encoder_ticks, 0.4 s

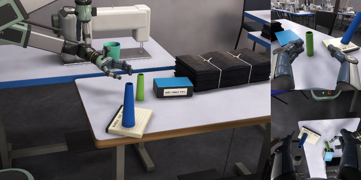R joints 1 114 103 0 -114 -91, 528 -181 322, 0 0 -100, 0 100 0, 126, tips 0 -75 146, 12 74 147, -12 74 147. L joints -2 71 134 89 -48 -14, 721 -35 117, 61 -76 -23, -78 -62 0, 65, tips 0 42 146, 12 -40 147, -12 -41 147. Torso joints 605. Camera 331 -1423 744, 28 85 -44, 96 -29 3
2064,3344,103,2048,752,1008,126,0,-75,146,12,74,147,-12,74,147,2024,2854,134,3066,1507,1887,65,0,42,146,12,-40,147,-12,-41,147,605

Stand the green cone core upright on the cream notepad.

2064,3344,103,2048,752,1008,126,0,-75,146,12,74,147,-12,74,147,2034,2850,139,3067,1529,1889,66,0,42,146,12,-41,147,-12,-41,147,605
